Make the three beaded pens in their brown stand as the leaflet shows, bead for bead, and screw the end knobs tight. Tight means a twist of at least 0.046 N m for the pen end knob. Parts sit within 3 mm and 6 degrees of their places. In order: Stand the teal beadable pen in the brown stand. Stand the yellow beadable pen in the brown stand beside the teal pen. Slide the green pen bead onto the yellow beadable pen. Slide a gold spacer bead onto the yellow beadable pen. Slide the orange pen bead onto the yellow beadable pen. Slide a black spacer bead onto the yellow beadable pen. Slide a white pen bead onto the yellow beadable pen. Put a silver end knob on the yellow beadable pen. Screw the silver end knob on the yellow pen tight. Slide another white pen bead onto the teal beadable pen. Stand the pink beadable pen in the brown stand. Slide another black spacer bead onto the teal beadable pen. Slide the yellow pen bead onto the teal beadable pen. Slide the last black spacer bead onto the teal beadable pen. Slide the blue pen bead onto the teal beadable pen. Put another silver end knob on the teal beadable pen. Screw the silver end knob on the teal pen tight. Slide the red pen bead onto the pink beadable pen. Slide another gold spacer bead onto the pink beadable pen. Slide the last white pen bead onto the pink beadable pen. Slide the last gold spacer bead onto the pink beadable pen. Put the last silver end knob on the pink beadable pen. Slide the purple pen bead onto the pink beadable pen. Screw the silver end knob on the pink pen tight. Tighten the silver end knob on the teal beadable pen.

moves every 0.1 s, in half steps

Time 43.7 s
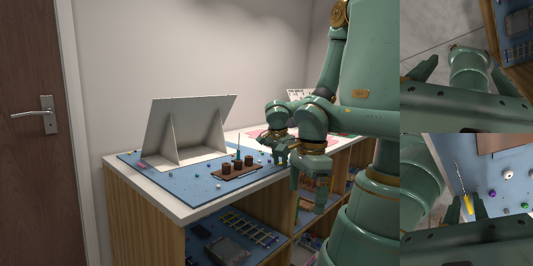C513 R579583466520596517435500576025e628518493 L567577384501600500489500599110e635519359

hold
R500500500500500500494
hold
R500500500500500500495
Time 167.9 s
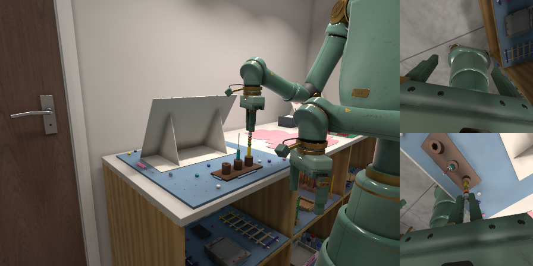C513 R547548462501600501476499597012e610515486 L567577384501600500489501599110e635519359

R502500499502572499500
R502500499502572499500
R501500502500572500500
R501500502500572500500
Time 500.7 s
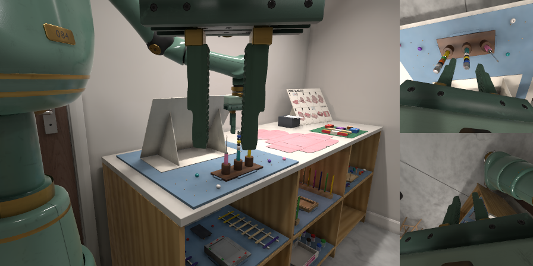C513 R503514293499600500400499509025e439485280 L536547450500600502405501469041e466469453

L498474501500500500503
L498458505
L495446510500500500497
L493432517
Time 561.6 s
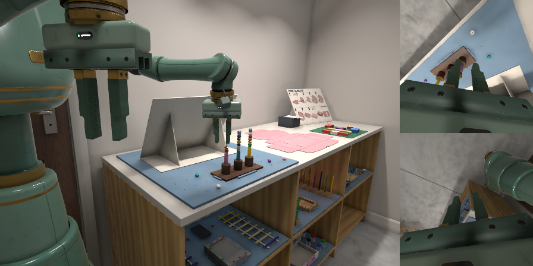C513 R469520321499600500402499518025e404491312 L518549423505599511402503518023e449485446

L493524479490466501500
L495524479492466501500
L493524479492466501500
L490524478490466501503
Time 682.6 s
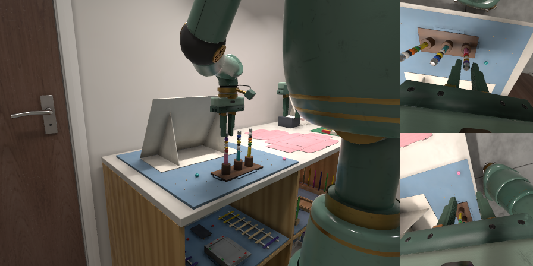C513 R588537470500600499563499422040e636497419 L524548441500600501421501438021e501482372

L500500500500438500500
L500500500500438500500
L499500498500438500500
L499500498500440500500
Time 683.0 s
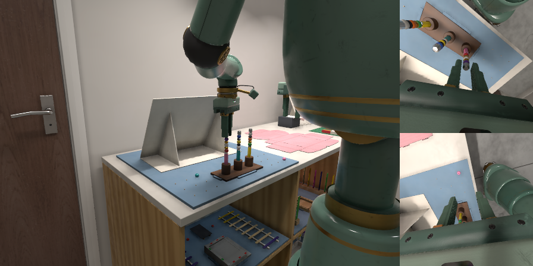C513 R588537470500600499563499422040e636497419 L523548441500600501458501409021e503483371

L500498500500438500500
L502498499500438500500
L502500499500438500500
L500500500498452501500
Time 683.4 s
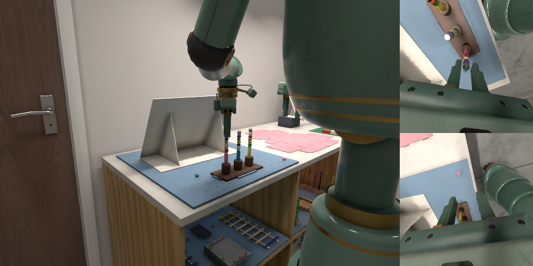C513 R588537470500600499563499422040e636497419 L522548442500600501502501400021e505485370

hold
L502500499500494500500
hold
hold
L499498498
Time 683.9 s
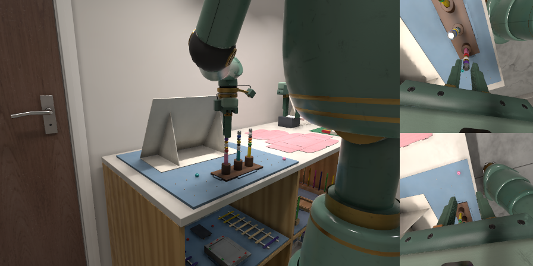C513 R588537470500600499563499422040e636497419 L522548442500600500508500400021e506485370

hold
hold
L500500500
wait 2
L500498500500500500497
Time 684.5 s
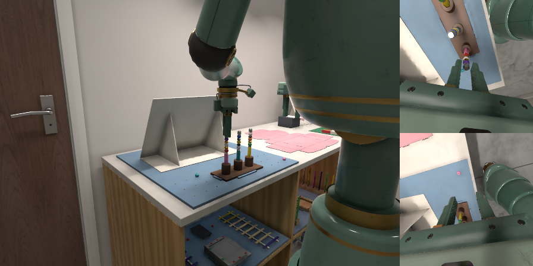C513 R588537470500600499563499422040e636497419 L522548442500600500508500400021e506485370

L500498500500500500497
L500500500500500500497
hold
L500500500500500500497
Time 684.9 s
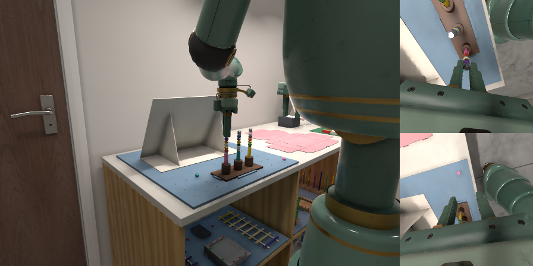C513 R588537470500600499563499422040e636497419 L522548442500600500508500400014e506485371

hold
L501498497500500500497
hold
L500500500500500500497
L500500500500500500497
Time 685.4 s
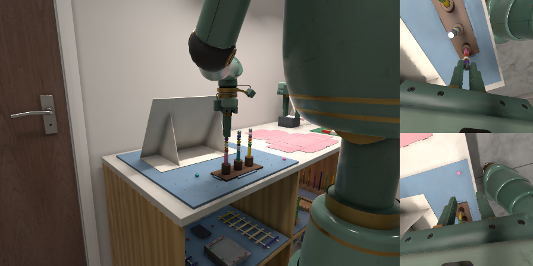C513 R588537470500600499563499422040e636497419 L522548442500600500508500400013e506485370

L500498500500500500497
hold
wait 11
L500500500500518500500
L500500500500548500500
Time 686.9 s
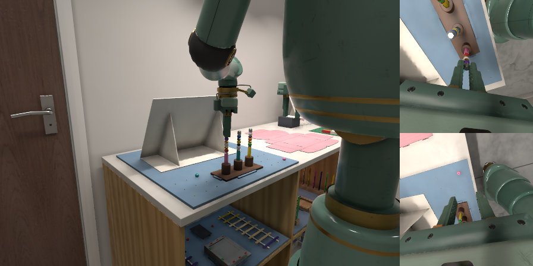C513 R588537470500600499563499422040e636497419 L522548442500600500503500400013e505484371

L499500498500568500500
L499500498502574499500
L499500498502574499500
L500498500500574500500
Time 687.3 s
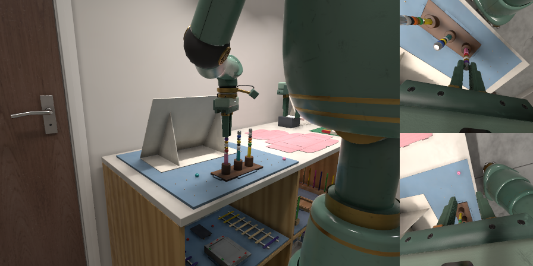C513 R588537470500600499563499422040e636497419 L523548441500600501452501412013e503483371

L500498500500574500500
L500498500500574500500
L499500498500574500500
L499500498500574500500
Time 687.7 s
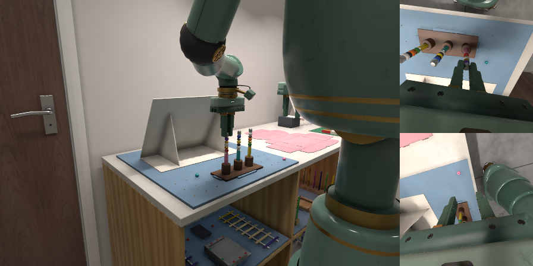C513 R588537470500600499563499422040e636497419 L524548441500600500413500451013e501481373

L499500498500576500500
L502498499500576500500
L500498500500574500500
L500498500500574500500
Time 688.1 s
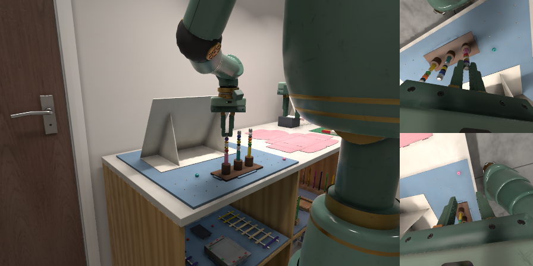C513 R588537470500600499563499422040e636497419 L524548440500600500400500505013e499479373

L499500498500574500500
L499500498500558500500
L499500498500528500500
hold
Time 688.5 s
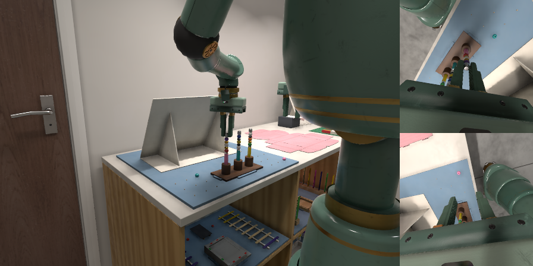C513 R588537470500600499563499422040e636497419 L524548440500600500410500543013e498478374

hold
L500500500500500500508
hold
hold
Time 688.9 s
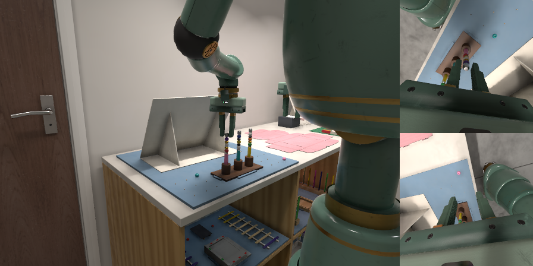C513 R588537470500600499563499422040e636497419 L523548440500600500410500544021e498478374

hold
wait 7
L499498498500486500500
L499498498500462500500
L500500500500444500500
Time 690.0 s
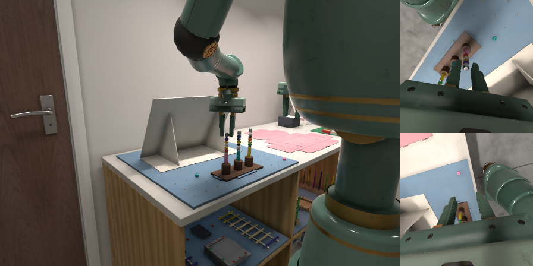C513 R588537470500600499563499422040e636497419 L523548440500600500405500531021e498479374

L502500499500438500500
L502498499500438500500
L499498498500438500500
L499500498500438500500
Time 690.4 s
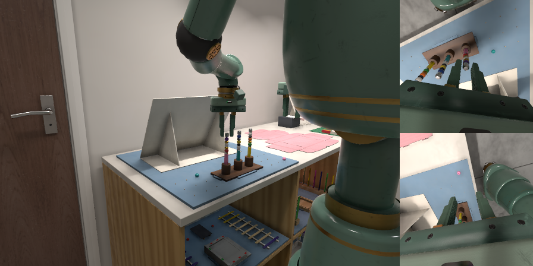C513 R588537470500600499563499422040e636497419 L524548440500600500401500486021e499480373

L500500500500438500500
L503500501501438502500
L502500499501454502500
L499500498500478500500
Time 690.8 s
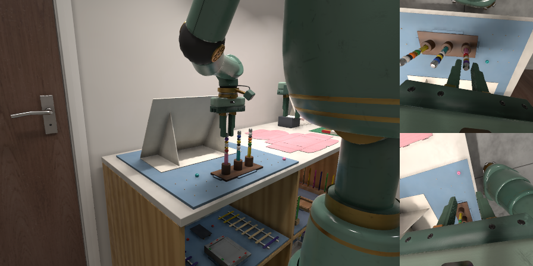C513 R588537470500600499563499422040e636497419 L524548441500600501416500446021e501481372

hold
hold
L500498500
hold
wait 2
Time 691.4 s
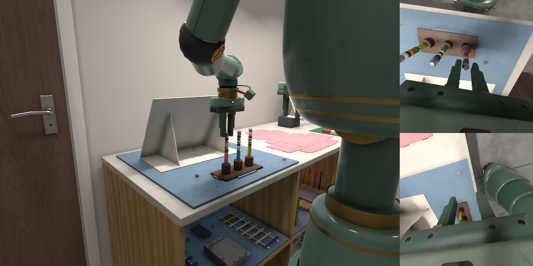C513 R588537470500600499563499422040e636497419 L523548441500600500417500444021e500481372

L500500500500500500497
L500500500500500500497
L500498500500500500497
hold
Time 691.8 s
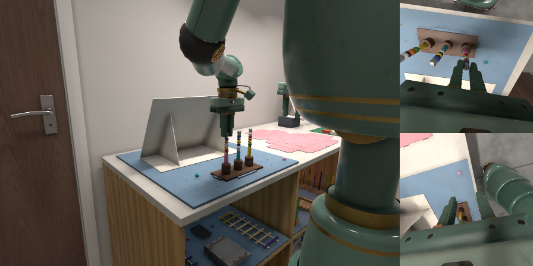C513 R588537470500600499563499422040e636497419 L523548441500600500417500444015e501481372

L500500500500500500497
hold
L501500497500500500497
hold
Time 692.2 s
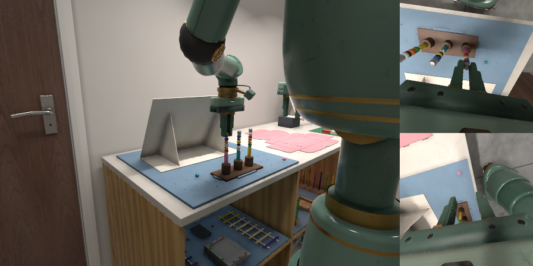C513 R588537470500600499563499422040e636497419 L523548441500600500417500444013e501481372

hold
L500500500500500500497
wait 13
L499500498500514500500
L499500498500538500500
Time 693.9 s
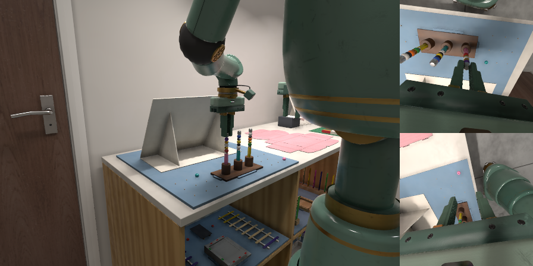C513 R588537470500600499563499422040e636497419 L523548441500600500415500447013e500481372

L500500500500556500500
L500500500500562500500
L500500500500562500500
L500500500500562500500
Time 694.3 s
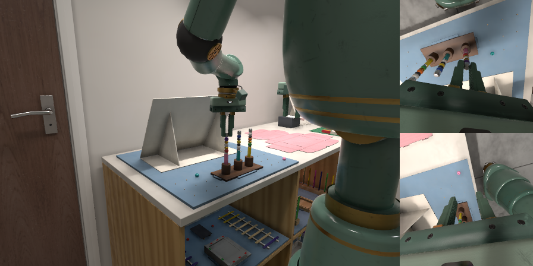C513 R588537470500600499563499422040e636497419 L524548440500600500401500488013e499480373

L500500500500562500500
L499500498500562500500
L499500498500562500500
L500500500500548500500
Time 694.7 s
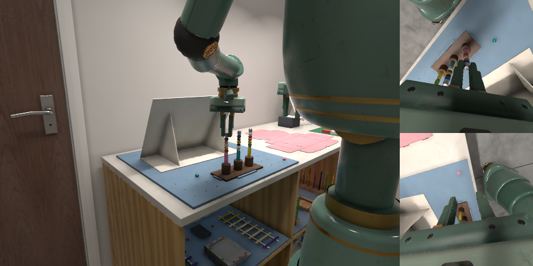C513 R588537470500600499563499422040e636497419 L523548440500600500404500529013e498479374

L500500500500522500500
hold
hold
L500500500500500500508
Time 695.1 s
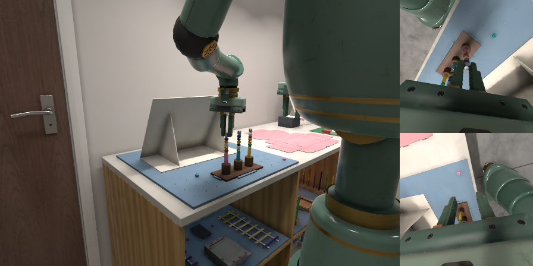C513 R588537470500600499563499422040e636497419 L523548440500600500410500544013e497478374

hold
hold
hold
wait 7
L499498498500486500500
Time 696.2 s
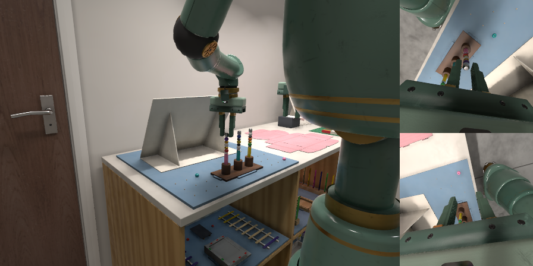C513 R588537470500600499563499422040e636497419 L523548440500600500410500544021e497478374

L499498498500462500500
L499500498500444500500
L502500499500438500500
L502500499500438500500
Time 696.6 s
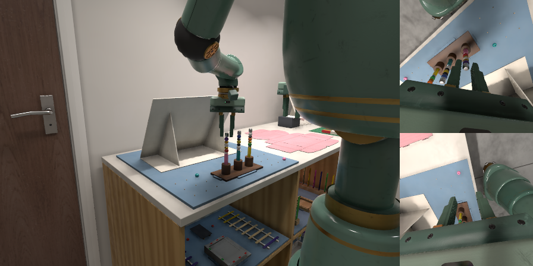C513 R588537470500600499563499422040e636497419 L524548440500600500400500509021e498479374

L500498500500438500500
L500498500500438500500
L502500499501438502500
L502500499501438502500
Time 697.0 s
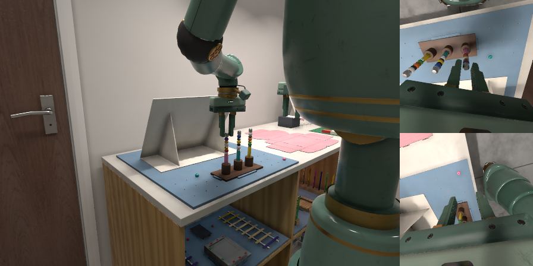C513 R588537470500600499563499422040e636497419 L524548441500600500407500463021e500480373

L502498499500440500500
L500498500500438500500
L500500500500438500500
L500500500500438500500
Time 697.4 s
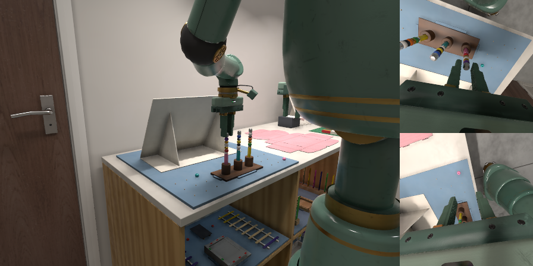C513 R588537470500600499563499422040e636497419 L523548441500600500433500425021e501482372

L499500498500438500500
L499500498500438500500
L501500497500438500500
L502498499500438500500
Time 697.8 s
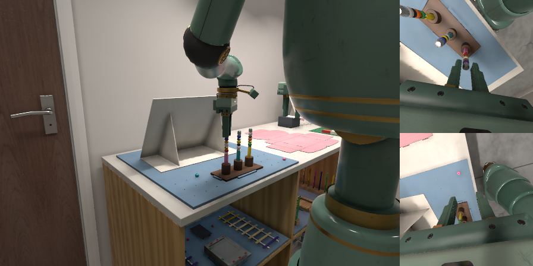C513 R588537470500600499563499422040e636497419 L523548441500600500474500403021e503483371

L502498499500440500500
L500500500498452501500
L500500500498476501500
hold
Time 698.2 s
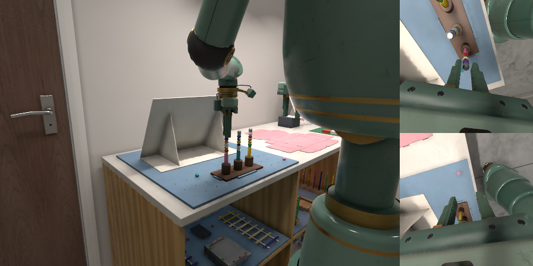C513 R588537470500600499563499422040e636497419 L522548442500600499507499400021e505484371

hold
hold
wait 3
L498500501500500500497
L498500501500500500497
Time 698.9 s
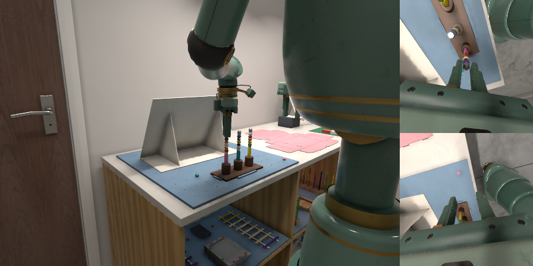C513 R588537470500600499563499422040e636497419 L522548442500600499507499400018e505484371

L500500500500500500497
hold
L501498497500500500497
hold
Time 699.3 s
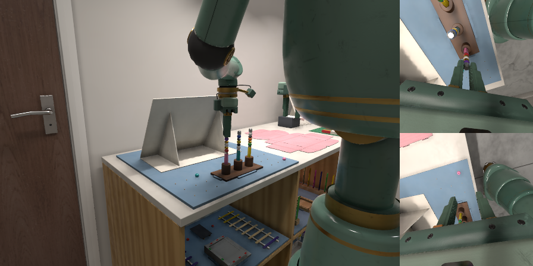C513 R588537470500600499563499422040e636497419 L522548442500600499507499400013e505484371

L499500498500500500497
L500500500
L500500500500500500497
L500498500500500500497
hold
L500498500500500500497
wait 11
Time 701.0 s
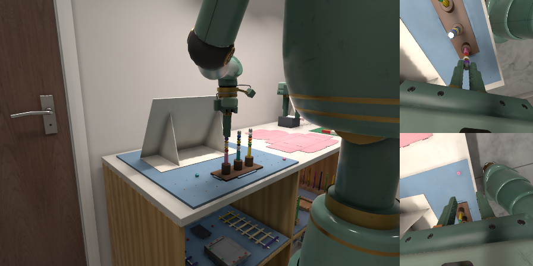C513 R588537470500600499563499422040e636497419 L522548442500600499507499400013e505484371

L499500498502518499500
L499500498502546499500
L500500500500568500500
L502500499500574500500
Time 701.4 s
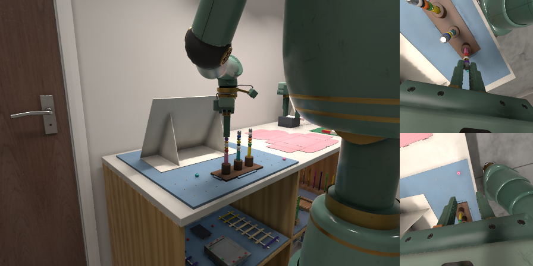C513 R588537470500600499563499422040e636497419 L523548442500600500478500402013e503483371

L502500499500576500500
L500498500500574500500
L499498498500574500500
L499498498500574500500
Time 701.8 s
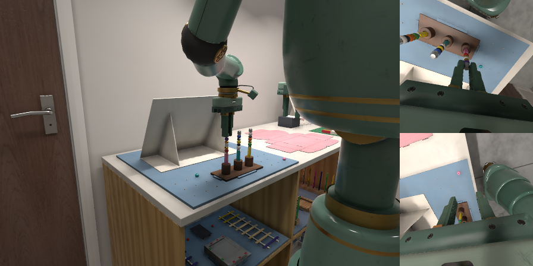C513 R588537470500600499563499422040e636497419 L523548441500600500430500429013e501481373

L500498500500576500500
L500500500500574500500
L499500498500574500500
L499500498500574500500
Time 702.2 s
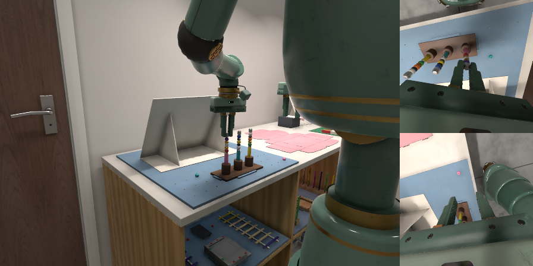C513 R588537470500600499563499422040e636497419 L524548440499600500403499477013e499480373

L499498498500574500500
L499498498500574500500
L499498498499574498500
L499500498499558498500
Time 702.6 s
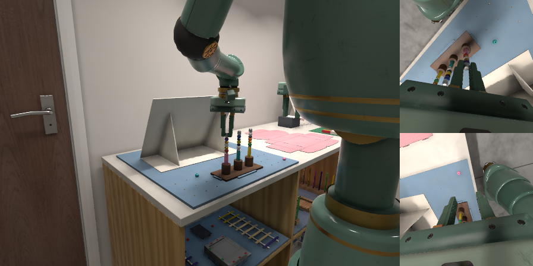C513 R588537470500600499563499422040e636497419 L524548440500600500406500533013e497478374

L500500500500528500500
hold
hold
hold
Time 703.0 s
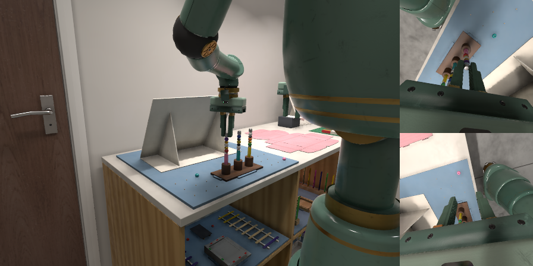C513 R588537470500600499563499422040e636497419 L523548439500600500410500544013e497478374

L500500500500500500508
hold
hold
hold
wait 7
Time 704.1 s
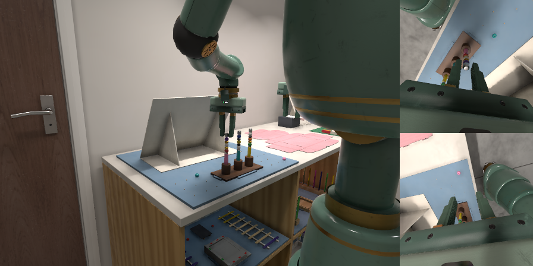C513 R588537470500600499563499422040e636497419 L523548440500600500410500544021e497478374

L499498498500486500500
L499498498500462500500
L500500500500444500500
L500500500500438500500
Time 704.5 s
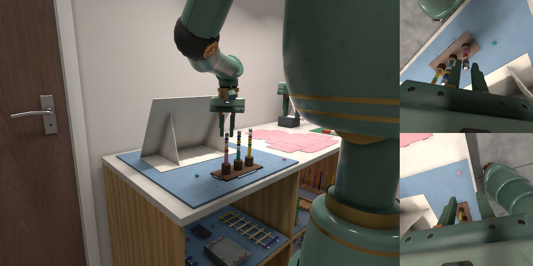C513 R588537470500600499563499422040e636497419 L524548440500600500401500516021e498479374

L500498500500438500500
L502498499500438500500
L502500499501438502500
L499500498501438502500
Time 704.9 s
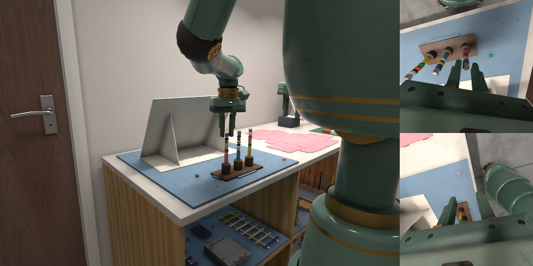C513 R588537470500600499563499422040e636497419 L524548440500600500405500469021e499480373

L500498500500440500500
L500498500500452500500
L500500500500476500500
hold
